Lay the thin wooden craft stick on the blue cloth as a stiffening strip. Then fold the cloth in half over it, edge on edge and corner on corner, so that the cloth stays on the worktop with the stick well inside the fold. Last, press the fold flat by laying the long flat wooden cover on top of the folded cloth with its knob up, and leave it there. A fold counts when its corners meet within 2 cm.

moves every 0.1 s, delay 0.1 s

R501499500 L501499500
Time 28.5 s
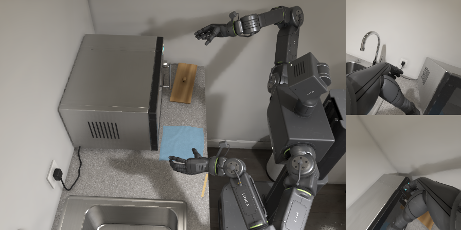C551 R530698513419542459466522591080t513490603i518589604m503589605r489590602l476588586e632698552 L509742400450546573586515549081t513510603i518411604m503411605r489410602l476412586e582751315

R501497500 L501498500
R502493500e500493500 L501493500e500493500
R502486500e500486500 L501485500e500486500
R502478500e500478500 L501477500e500479500
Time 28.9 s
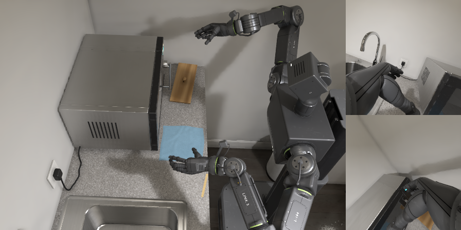C551 R530696513419542459466522591080t513490603i518589604m503589605r489590602l476588586e632696551 L509740400450546573586514549081t513510603i518411604m503411605r489410602l476412586e582749315

R501471500e499473499 L502471500e499475500
R501467499e500471498 L502468500e498473501
R501471499e500473499 L501471500e499474500
R501473500e500475499 L501473500e499475500
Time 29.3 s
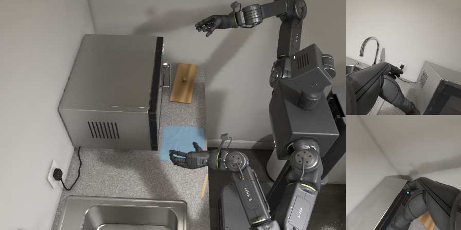C551 R530685513419542459466522591080t513490603i518589604m503589605r489590602l476588586e632686551 L510729400450546573586515549081t513510603i518411604m503411605r489410602l476412586e582740315

R501476500e500477500 L501476500e500477500
R502478500e500478501 L501478500e501478500
R502477500e500476501 L501477500e500477500
R502475500e500475500 L501475500e500475500
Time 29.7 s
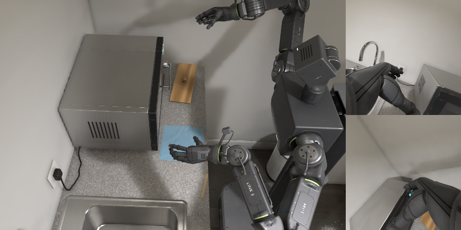C551 R530677513419542459466522591080t513490603i518589604m503589605r489590602l476588586e632677551 L509721400450546573586514549081t513510603i518411604m503411605r489410602l476412586e582731315

R501474500e500475500 L502474500e500475500
R501476500e500476500 L501475499e500476500
R501476500e500476500 L501476499e500477500
R501478500e500477501 L501478500e501477500
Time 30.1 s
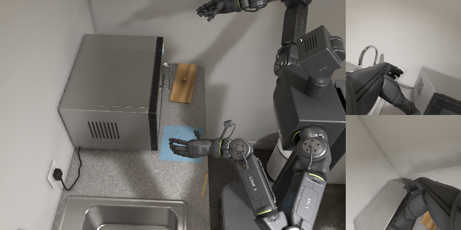C551 R530668513419542459466522591080t513490603i518589604m503589605r489590602l476588586e632668551 L509712399450546573586514549081t513510603i518411604m503411605r489410602l476412586e582722315

R502482500e499479502 L502482500e502478499
R502489500e499487502 L502489500e502485499
Re499494501
L501499500
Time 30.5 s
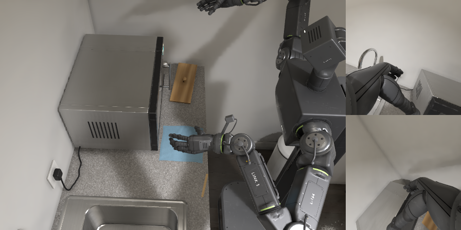C551 R530663513419542459466522591080t513490603i518589604m503589605r489590602l476588586e632663552 L510707400450546573586514549081t513510603i518411604m503411605r489410602l476412586e583716315

hold
hold
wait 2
Lm500502500
Li498500500m500517498r500511501l500503502
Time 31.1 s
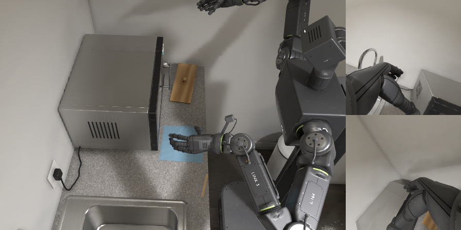C551 R530663513419542459466522591080t513490603i518589604m503589605r489590602l476588586e632663552 L509707400450546573586514549081t513510603i518411604m503411605r489410602l476412586e582716315

Li496500500m500540486r500539494l501520506
Li496500500m501547466r501551474l505547495
Li497500500m502533462r502541458l506551471
Lm502513472r502519461l504532461
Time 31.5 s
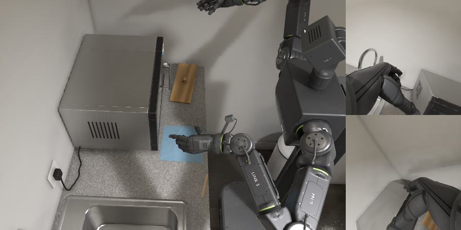C551 R530663513419542459466522591080t513490603i518589604m503589605r489590602l476588586e632663552 L509707400450546573586514549062t513510603i514411604m504460575r491462578l481459581e582716315

Lm501503488r500504478l501509472
Lm500501496r501500492
Lt500499500i500501500l500499495
L503506500497502499500t500494501i500506501
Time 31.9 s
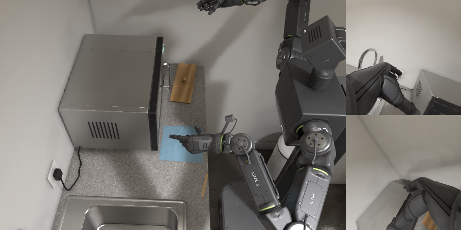C551 R530663513419542459466522591080t513490603i518589604m503589605r489590602l476588586e632663552 L509707400450546573586514549060t513510603i513412604m505463563r492466556l482468553e582716315

L506516499493504498500t500491499i500511497
L510528499488507497500t500488494i500515489
L513537499485509496500t500487488i500513487
L514543499482510496500t500489488i500510490
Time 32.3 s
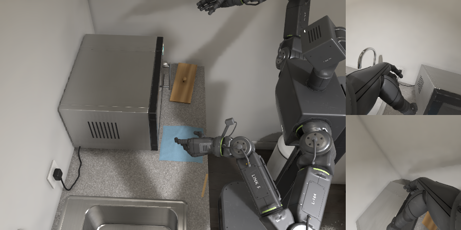C551 R530663513419542459466522591080t513490603i518589604m503589605r489590602l476588586e632663552 L512717399457557570590517541037t513496599i513429595m505464563r492466556l482467550e586716313

L514545499481511495500t501489492i501510496
L514545498481511495500t501489496i501510499
R501500500 L514545499481511495500t501490499i501505500
L515546499481511495500t500491499i500505500
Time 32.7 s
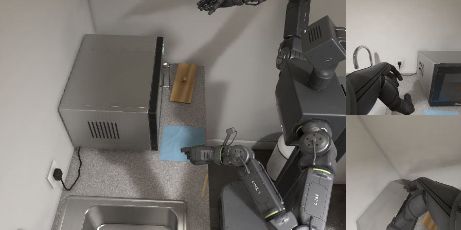C551 R530663513419542459466522591080t513490603i518589604m503589605r489590602l476588586e632663552 L517734398470574560595520524018t514483590i514440591m505464563r492466556l482467550e589717312

L515546500481511495500t499500500i500503499r500500499
L515546500481511494500t499506500i500501500
L514545500481511494500t500502500i500502500
L514546500481511495500t501497500
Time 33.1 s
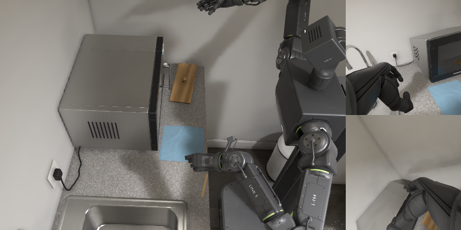C551 R530663513419542459466522591080t513490603i518589604m503589605r489590602l476588586e632663552 L523752398482588543598517505018t513484591i514442591m505464563r492466555l482467550e589720313

L514546500481511495500t501496500e491510506
L515546500481511495500t501496500
L515546500481511495500t501492497i502509496m500500498r500500499l501500499
L515546500481510495500t500498500i500500501m500499500r499500500l501500500
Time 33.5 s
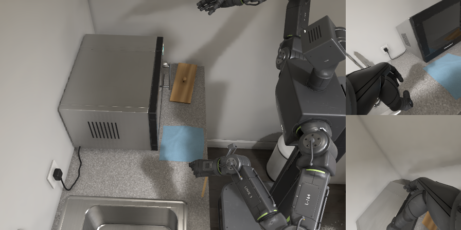C551 R530663513419542459466522591080t513490603i518589604m503589605r489590602l476588586e632663552 L528769397492597523599511488010t514477590i515446591m505464562r492466555l482467550e586725315

L515545500481510495500t500501500i500498501
L513538500484509496500t500502501m500500501r500500501
L510529500488507497500
L506517500493504498500
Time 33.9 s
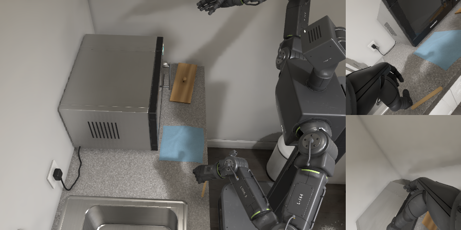C551 R530663513419542459466522591080t513490603i518589604m503589605r489590602l476588586e632663552 L532784396499600503597502476011t515477590i515444592m505463562r492466555l482467550e583731319

hold
L502502500
hold
hold
hold
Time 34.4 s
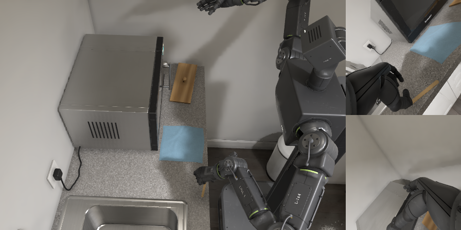C551 R530663513419542459466522591080t513490603i518589604m503589605r489590602l476588586e632663552 L533786397500600500597500474011t515477590i515444592m505463562r492466555l482467550e582732319

hold
L501499500
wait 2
L502499500
R499503500497501500500
R496510502490502500500e497504503
R491521504480503499500e496509506
R486533507469506497500e493514510
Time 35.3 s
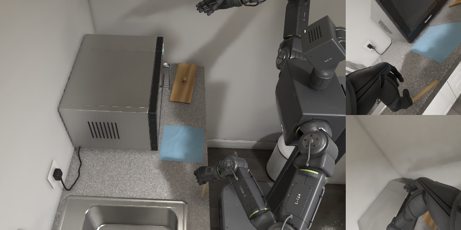C551 R528667514418538456467533589080t513490603i518589604m503589605r489590602l476588586e631664553 L533786396500600500597500474011t515477590i515444592m505463562r492466555l482467550e582732319

R482545508458509495500e490519512
R480558508448513493500e488523514
R480570505439517489500e487529516
R480582499428520485500e485537518
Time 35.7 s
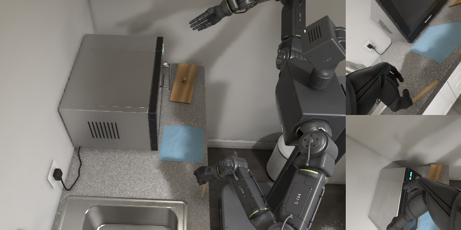C551 R520685516413515452483581556080t513490603i518589604m503590605r489590602l476588586e627673558 L533786397500600500597500474011t515477590i515444592m505463562r492466555l482467550e582732319

R482592493419524481500e481544517
R486600486410528476500e480552516
R491606479403532470500
R498609474400535466500
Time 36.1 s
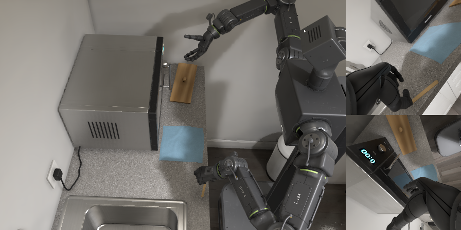C551 R513720513402499479510587452080t513490603i518589604m503590605r490590602l476588586e620691564 L533786397500600500597500474011t515477590i515444592m505463562r492466555l482467550e582732319

R506608471400537463500
R517605468405538461500e489572499
R526600467411537461500e493569494 L501499499
R534592467420535462500e495562489
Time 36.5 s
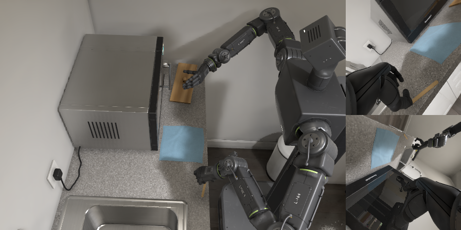C551 R517760503408540505487482403080t513490603i518589604m503590605r490590602l476588586e616716564 L533786397500600500597500474011t515477590i515444592m505463562r492466555l482467550e582732319

R539581468430533466500e498554487
R541569471441530470500e500547486 L501500499
R540557475453526475500e502539486
R535543480464521480500e502530488
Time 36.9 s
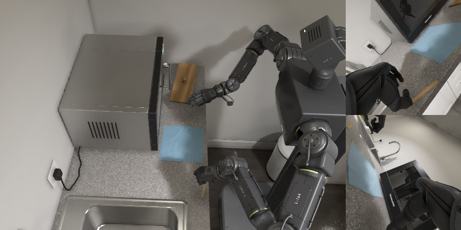C551 R532788492430571491440435455080t513490603i518589604m503590605r490590602l476588586e615734560 L533786396500600500597500474011t515477590i515444592m505463562r492466555l482467550e582732319

R527529486476515486500e502520491
R516517492486509492500e501512495
hold
hold
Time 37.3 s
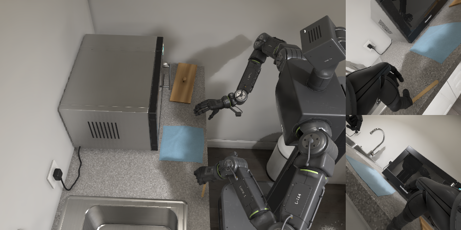C551 R539796488438576483426435480080t513490603i518589604m503590605r490590602l476588586e616740557 L533786396500600500597500474011t515477590i515444592m505463562r492466555l482467550e582732319

R501499500
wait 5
R502499499
hold
hold
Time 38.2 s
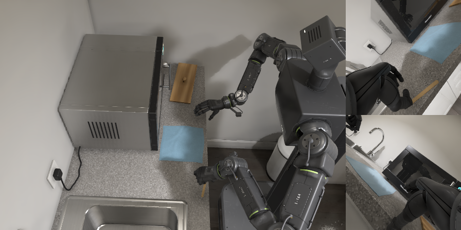C551 R539796488438576483426436479080t513490603i518589604m503590605r490590602l476588586e616740557 L533786396500600500597500474011t515477590i515444592m505463562r492466555l482467550e582732319

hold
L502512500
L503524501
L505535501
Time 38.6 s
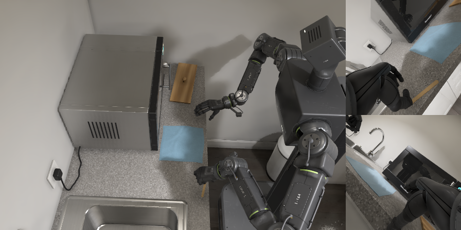C551 R539796488438577483426436479080t513490603i518589604m503590605r490590602l476588586e616740557 L533788396500600500597500474011t515477590i515444592m505463562r492466556l482467550e583734320

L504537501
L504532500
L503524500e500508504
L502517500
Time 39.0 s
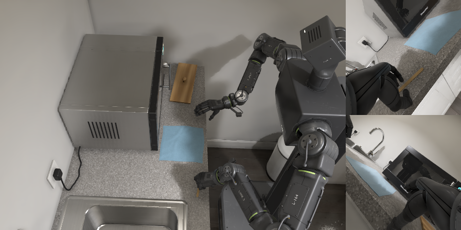C551 R539796488438577483426436479080t513490603i518589604m503590605r490590602l476588586e616740557 L535800397500600500597500474011t515477590i515444592m505463562r492466556l482467550e584739322

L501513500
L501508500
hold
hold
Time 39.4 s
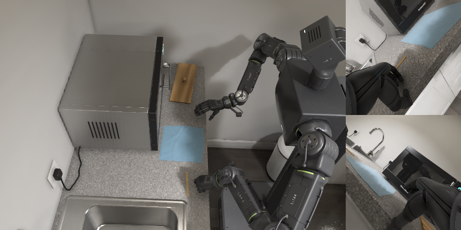C551 R539796488438576483426436479080t513490603i518589604m503590605r490590602l476588586e616740557 L535805397500600500597500474011t515477590i515444591m505463562r492466556l482467550e584740322

Li499500501
hold
L500499500
L496490500500499500500
L490480501500497500500
L478479504500491500500
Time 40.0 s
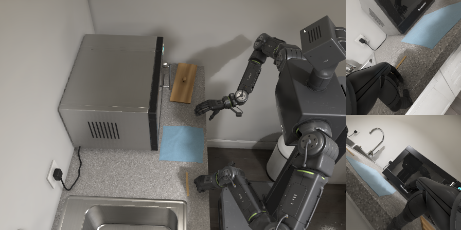C551 R539796488438576483426436479080t513490603i518589604m503590605r490590602l476588586e616740557 L534803397500600500597500475011t515477590i514444592m505464562r492466556l482467550e583739322

L467486506500485500500
L462495507500481500500
L463500507499481500500
L475507505499487500500e483510521
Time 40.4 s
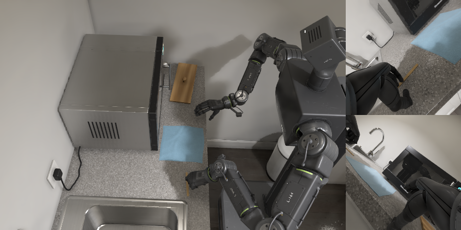C551 R539796488438577483426436479080t513490603i518589604m503590605r490590602l476588586e616740557 L522799399500600501600500493011t515477590i514444592m505464562r492466556l482467550e575743330

L487512503500493501500e491507513
L496515500500497501500
L501515500
L501509499
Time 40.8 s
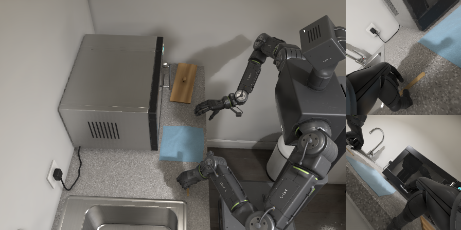C551 R539796488438576483426436479080t513490603i518589604m503590605r490590602l476588586e616740557 L517803400500600500600500502011t515477590i514444592m505464562r492466556l482467550e573745333

hold
L501501500
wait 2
Lt500495500i501505500
hold
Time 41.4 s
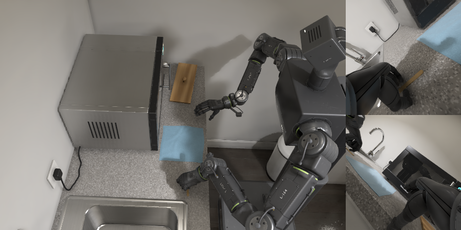C551 R539796488438576483426436479080t513490603i518589604m503590605r490590602l476588586e616740557 L517805400500600500600500503011t515477590i514444591m505464562r492466556l482467550e573746333

hold
Li500504500
Li500504501
Li500504501
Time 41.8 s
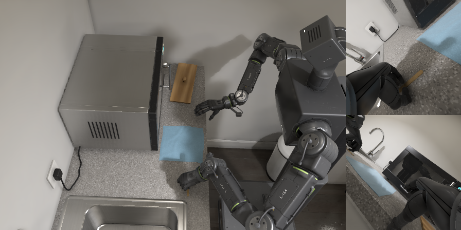C551 R539796488438576483426436479080t513490603i518589604m503590605r490590602l476588586e616740557 L517805400500600500600500503003t515472590i515450591m505464562r492466556l482467550e573746334

Lt500498501i501504501
Lt500497500i501505500
Lt500496500i500505500
Lt500499499i500501499
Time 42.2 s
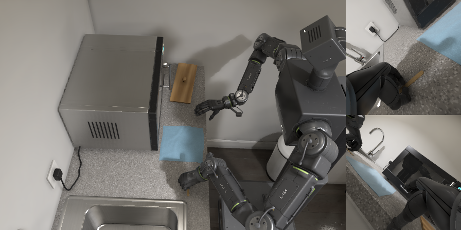C551 R539796488438576483426436479080t513490603i518589604m503590605r490590602l476588586e616740557 L517804401500600500600500503000t514471591i516454592m505464562r492466556l482467550e573746333

Lt500496497i500504497m500500498r500500498l500500498
Lm500500497
Lt501495498r500500497
Lm500500497l500500498
hold
Lm500500497r500500498l501500498
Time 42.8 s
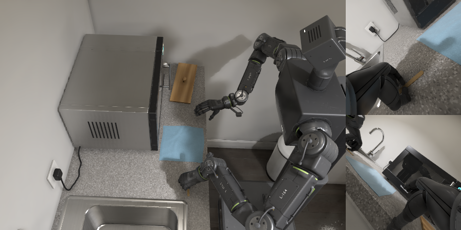C551 R539796488438576483426436479080t513490603i518589604m503590605r490590602l476588586e616740557 L517805400500600500600500502000t515471590i516453591m505463558r492466552l482467547e573746334

L501497499
L501492499m500500497r500500498l500500498
L501484499
L501476500
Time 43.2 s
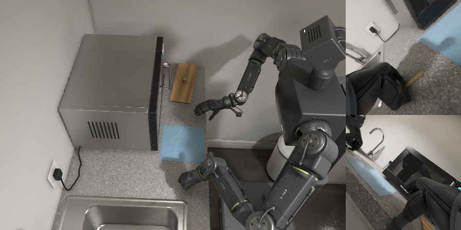C551 R539796488438577483426436479080t513490603i518589604m503590605r490590602l476588586e616740557 L517802400500600500600500503000t515471591i516453591m505463555r492466550l482467545e573745333

L498474511m500499499r500499499l500499499
L492479531500501500500
L487488549500502500500e469507538
L485494559500502500500r499499499l500499499e461501547
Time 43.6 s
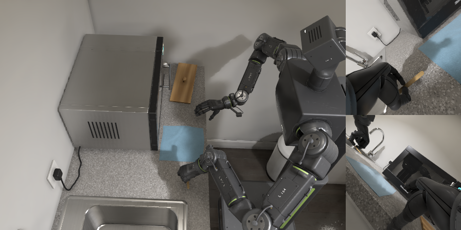C551 R540796488438577483426436479080t513490603i518589604m503590605r490590602l476588586e616740557 L514795409500600500600500501001t515471591i516453591m505463554r492465549l482466544e567745339

L485497561500502500500e457490550
L485498561500502500500e457481552
L485498560500503500500e460475555
L485498560e465472558
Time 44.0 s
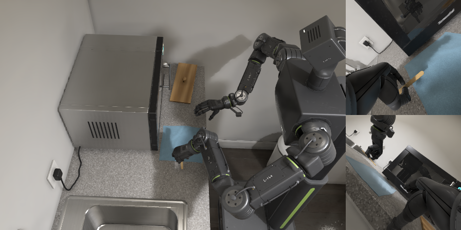C551 R539796488438576483426436479080t513490603i518589604m503590605r490590602l476588586e616740557 L509795432501600500600499499001t515471591i516453591m505463554r491465548l482465544e552740358

L484502557500502501500e472473559
L481509552501502501500e483486558
L482517539
L487523522
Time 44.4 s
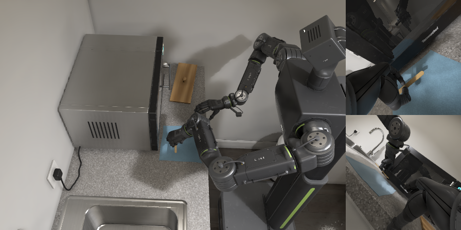C551 R539796488438576483426436479080t513490603i518589604m503590605r490590602l476588586e616740557 L502798451500600500600500496001t515471591i516453591m505463554r491465548l482465544e545734379

L494522507
hold
hold
L501501498
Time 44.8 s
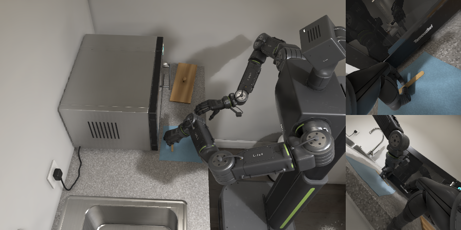C551 R539796488438576483426436479080t513490603i518589604m503590605r490590602l476588586e616740557 L500803454500600500600500496001t515471591i516453591m505463554r491465548l482465544e546737383

hold
hold
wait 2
L501499498
hold
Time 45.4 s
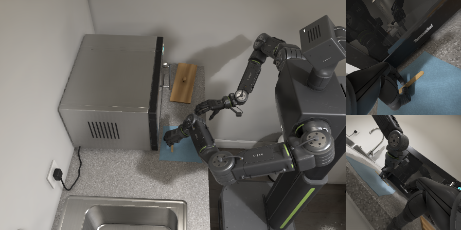C551 R539796488438576483426436479080t513490603i518589604m503590605r490590602l476588586e616740557 L500804453500600500600500496001t515471591i516453591m505463554r491465548l482465544e546737382

L500499498
hold
hold
hold
Lt500496498i501503499
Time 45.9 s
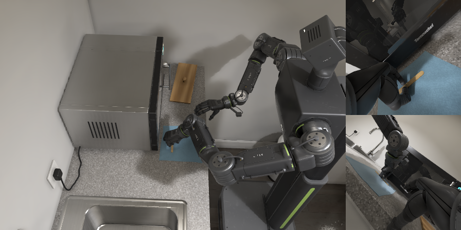C551 R539796488438576483426436479080t513490603i518589604m503590605r490590602l476588586e616740557 L500804453500600500600500496001t515471591i516453591m505463554r491465548l482465544e546737382

Lt500499500i500501500
Lt500501500i500499500
Lt500502500
Lt500503500i500497500
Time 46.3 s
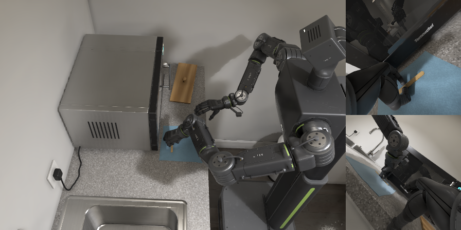C551 R539796488438576483426436479080t513490603i518589604m503590605r490590602l476588586e616740557 L500804453500600500600500496001t515472591i516453592m505463554r491465548l482465544e546737382

Lt500506500i499492500m500501503r500501502l500500501
Lt499508500i498489500m500500505r500502503l500500503
Lt500506500m500500505r500501505l500502504
Lm500500505l500501503
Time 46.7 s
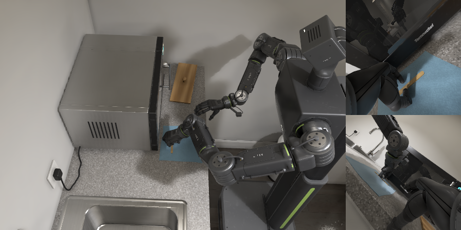C551 R539796488438576483426436479080t513490603i518589604m503590605r490590602l476588586e616740557 L500804453500600500600500496012t514479591i514444592m505463557r491466551l482465546e546737382

Lt500501500r500499503
Lm500500503r500500502l501500501
Ll501500501
L502498499m500500501
L503489499r500500501l500500501
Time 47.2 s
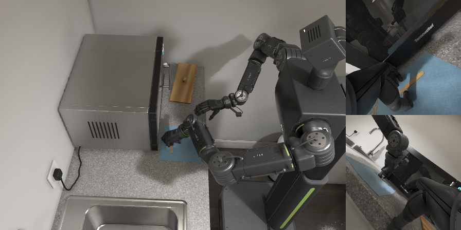C551 R539796488438576483426436479080t513490603i518589604m503590605r490590602l476588586e616740557 L500804453500600500600500496016t514480591i514441592m505463562r491466555l482467549e546737382

L505479498
L510473494500503503500
L517473488501506507500e497487474
L525479480502509511500e501491464
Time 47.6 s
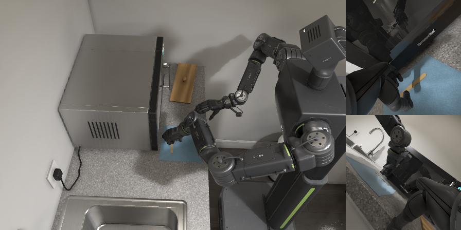C551 R539796488438576483426436479080t513490603i518589604m503590605r490590602l476588586e616740557 L502796452497600501600503494015t514480591i514441592m505463562r491466556l482467549e545734377

R501499499 L531487475503511514500e506497457
L534493472504512516500e511502455
R501500498 L535496471504513516500e515504455
R501502491 L535496472504514516500e518504456
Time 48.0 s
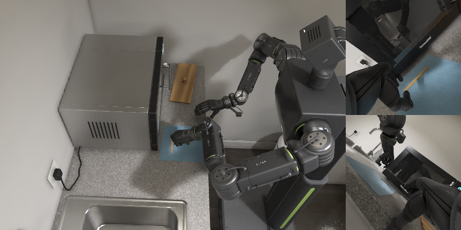C551 R539796488438576483426436479080t513490603i518589604m503590605r490590602l476588586e616740557 L512791444480598506596521481015t514480591i514441592m505463562r491466556l482467549e548733361

R501504483 L535497472504514517500e520504458
R501506476 L535500473504512517500
R501506473 L536504476505510518500
R501507472 L538512482506508518500e534529473
